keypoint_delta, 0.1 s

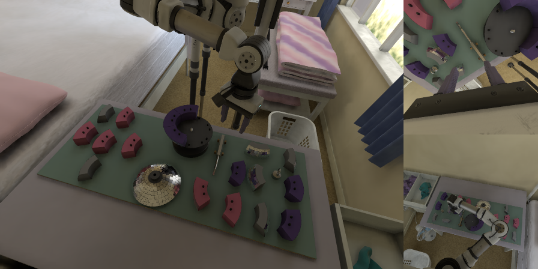R 126 419 404, 0 100 1, -77 0 64, 60. Base. Camera 604, 5 76 64, 100 -7 0

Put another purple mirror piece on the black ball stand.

R513515470504500512497500486 B500500500
